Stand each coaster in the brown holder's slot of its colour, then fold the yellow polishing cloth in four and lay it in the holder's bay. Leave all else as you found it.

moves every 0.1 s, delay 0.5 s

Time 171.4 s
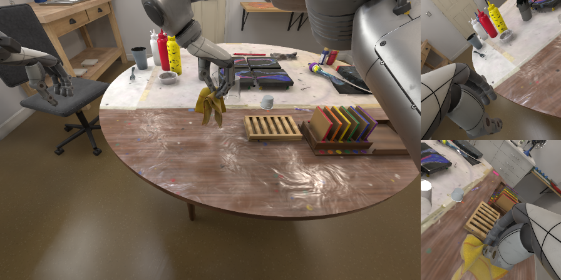C543 R502567373500600500600500501000t518546632i524561635m506561634r489557631e540505315 L396567366500600500491500400034t515474634i525424635m507424635r489424631e351526262 E505542

Rt503527486
Rt503527486
Rt503527486
Rt503527486
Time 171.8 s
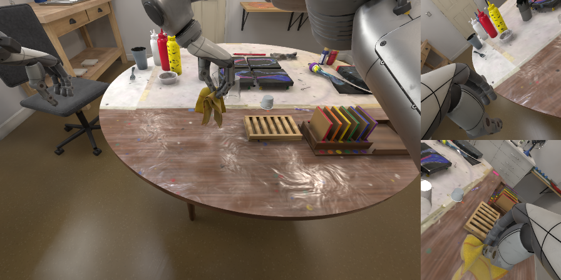C543 R502567373500600500600500501000t518546632i524561635m506561634r489557631e540505315 L396567366500600500491500400034t515474634i525424635m507424635r489424631e351525262 E505542

Rt503527486
R501499498t503527486
R502499497500499500500t503527486
R504499496500498500500t503527486e500495498
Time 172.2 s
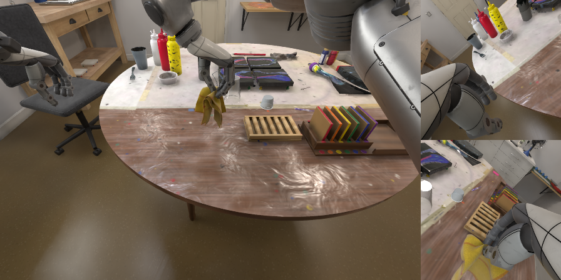C543 R502567373500600500600500501000t518546632i524561635m506561634r489557631e539505315 L396567366500600500491500400034t515474634i525424635m507424635r489424631e351525262 E505542

R506499495500496500500t503527486e502491496
R506499493500495500500t503527486e505491496
R508499492500495500500t503527486
R509498492500494500500t503527486
R510499492500492500500t503527486
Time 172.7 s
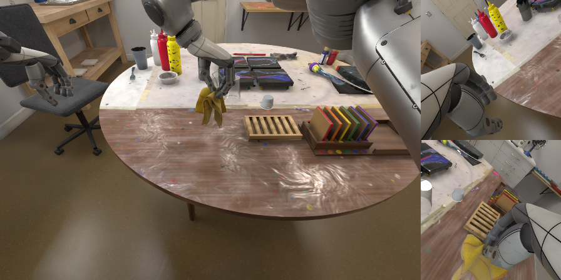C542 R503563373500600500600500502000t518546632i524561635m506561634r489557631e540502315 L396564365500600500492500400034t515474634i525424635m507424635r489424631e352522261 E505542

R512499490500491500500t503527486
R513499488500490500500t503527486
R513499487500489500500t503527486
R513500487500489500500t503527486
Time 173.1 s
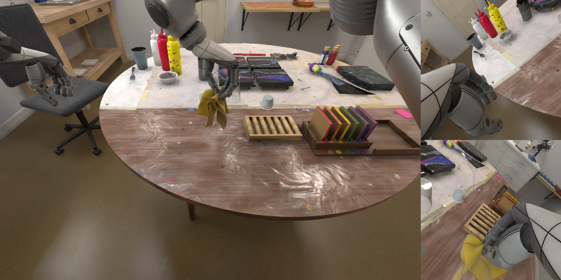C542 R506563370500600500600500509000t518546632i524561635m506561634r489557631e544497313 L396564365500600500492500400034t515474634i525424635m507424635r489424631e352522261 E505542

R515500487499488500500t503527486i498481492
R516500486499488500500t503527486
R516500485500488500500t503527486
R515500485500488500500t503527486m500491496
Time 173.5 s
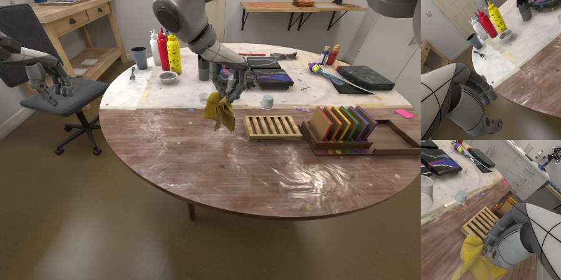C543 R510567367500600500597500522000t518546632i524561635m506561634r489557631e551496311 L396567366500600500491500400034t515474634i525424635m507424635r489424631e351526262 E505542

R515499486500487500500t503527486
R516498487499487500500t503527487
R516499486499488500500t503527487
R516500486500488500500t503527487r500499500
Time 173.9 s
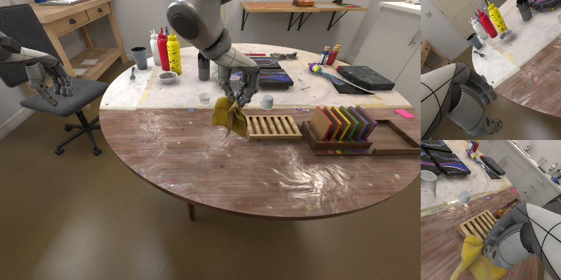C543 R516567361500600500592500539000t518546632i524561635m506561634r489557631e561491308 L396568366500600500491500400034t515474634i525424635m507424635r489424631e351526262 E505542

R516500486500488500500t503527486
R516499486499488500500t503527486i497480491m500491496
R515499486499488500500t503527486r500499500
R514500486500488501500t503527486
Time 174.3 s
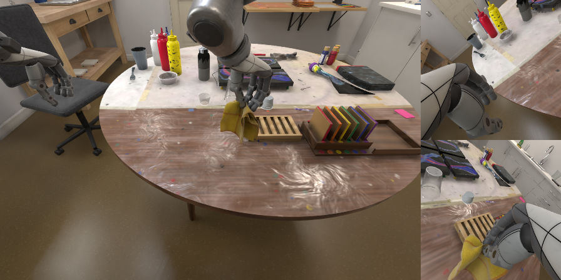C543 R521567357500600500584500554000t518547632i524561635m506560634r489557631e571488304 L396568366500600500491500400034t515474634i525424635m507424635r489424631e351526262 E505542

R515500486500488500500t503527486i499479491
R515500485500487500500t503527486
R515499485500487500500t503527486
R515499485500488500500t503527486
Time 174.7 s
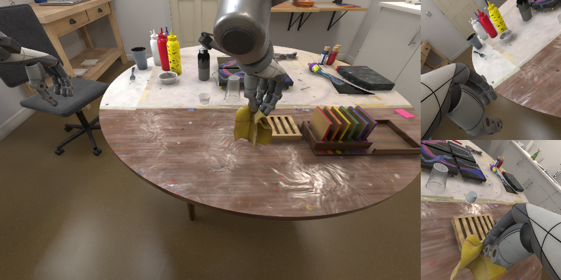C543 R528568350501600500572500570000t518547632i523562635m507559634r489556631e582486300 L396568366500600500491500400034t515474634i525424635m507424635r489424631e351526262 E505542

R515500485499488500500t503527486
R515500485499488500500t503527486
R515500486500488501500t503527486
R515500486500488501500t503527486
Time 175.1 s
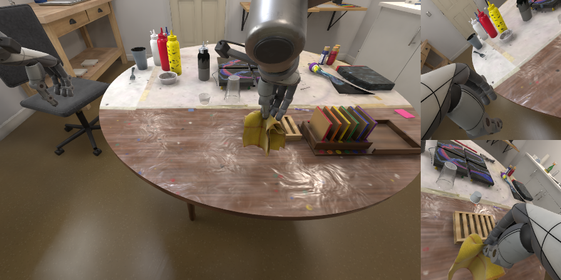C543 R534568345500600500558500582000t518547632i521562635m507559634r489555631e593486294 L396568366500600500491500400034t515474634i525424635m507424635r489424631e351526262 E505542

R515500486500488500500t503527486
R515500486500487500500t503527486
R515500487500488500500t503527486
R515500488500489500500t503527486
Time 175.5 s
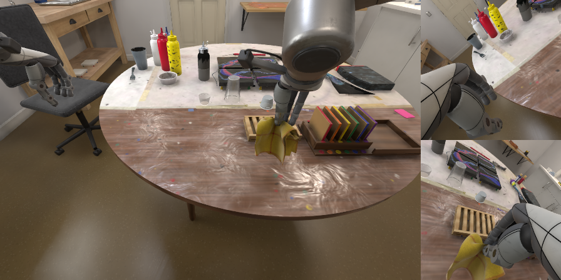C543 R539568339501600500542500591000t518547632i521562635m507559634r489555631e604487288 L396568366500600500491500400034t515474634i525424635m507424635r489424631e351526262 E505542

R513500489499490500500t503527486
R512500490499491500500t503527486
R510499491500492500500t503527486
R509499492500493501500t503527486
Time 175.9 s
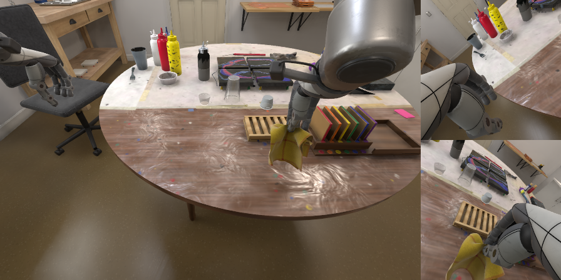C543 R545568333500600500524500597000t518547632i521562635m507558634r489555631e616490280 L396568366500600500491500400034t515474634i525424635m507424635r489424631e351526262 E505542

R508499493500494501500t503527486
R507499494500495500500t503527486
R506499495500496500500t503527486
R505499496500497500500t503527486
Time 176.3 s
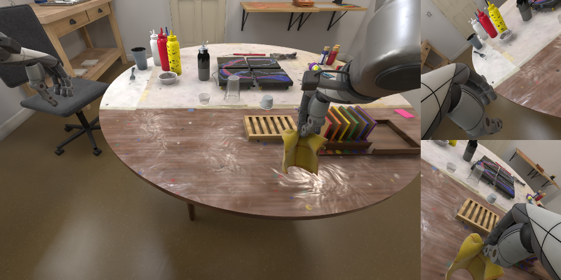C543 R550569329501600500510500599000t518547632i521562635m507558634r489555631e625495272 L395568366500600500491500400034t515474634i525424635m507424635r489424631e351526262 E505542

R503499497500498500500t503527486
Rt503527486
Rt503527486
Rt503527486
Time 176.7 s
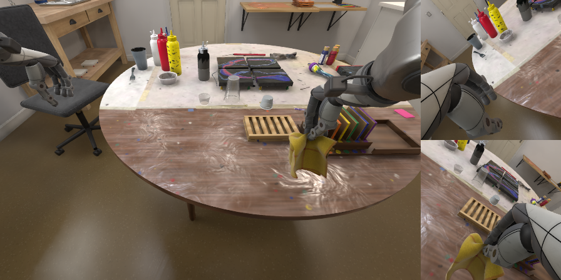C543 R553568327500600500502500600000t518547632i521562635m507558634r489555631e630498266 L395567366500600500491500400034t515474634i525424635m507424635r489424631e351526263 E505542

Rt503527486
Rt503527486
Rt503527486
Rt503527486
